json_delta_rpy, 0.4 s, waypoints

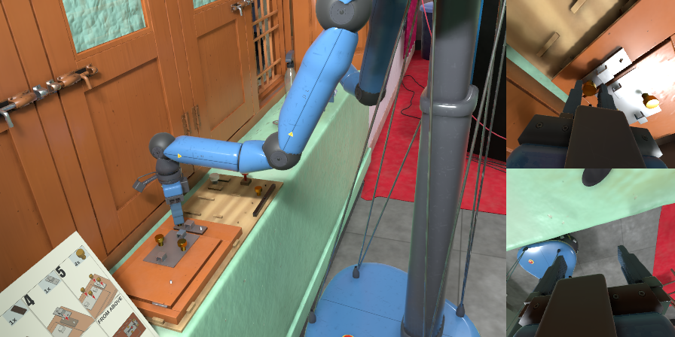R 379 -481 133, 0 0 -100, 0 -100 0, 94. L 533 331 73, 0 0 -100, -70 71 0, 30. Base. Camera -229 1166 791, 45 -76 -47, -88 -47 -9

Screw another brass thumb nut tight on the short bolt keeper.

{"left": {"position": {"x": 0.6, "y": -0.2, "z": 1.4}, "rotation": {"roll": 0.0, "pitch": 0.0, "yaw": 43.6}}}
